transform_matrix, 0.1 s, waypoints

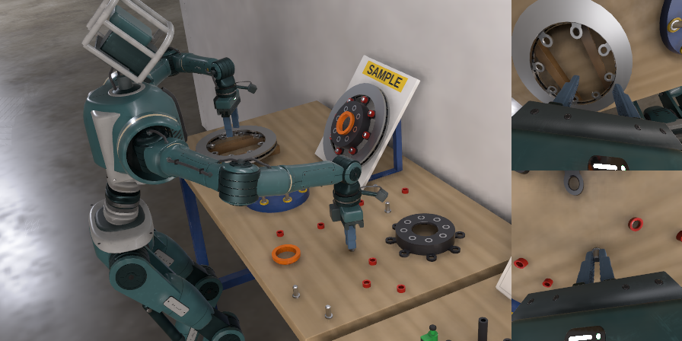R 466 -431 25, 0 0 -100, -18 -98 0, 11. L 350 213 127, 1 0 -100, -55 -84 0, 62. Base. Camera -75 -1711 968, 22 86 -45, 94 -30 -13
right matrix: 0.983 -0.184 -0.001 0.466 -0.184 -0.983 -0.001 -0.431 -0.001 0.001 -1.000 0.025; gripper: 0.011
left matrix: 0.837 -0.547 0.007 0.350 -0.547 -0.837 0.000 0.213 0.006 -0.004 -1.000 0.127; gripper: 0.062
base: 0.000 0.000 0.000

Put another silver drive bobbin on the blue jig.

right matrix: 0.984 -0.178 0.002 0.466 -0.178 -0.984 -0.001 -0.427 0.002 0.000 -1.000 0.041; gripper: 0.008
left matrix: 0.837 -0.547 0.007 0.350 -0.547 -0.837 0.000 0.214 0.006 -0.004 -1.000 0.127
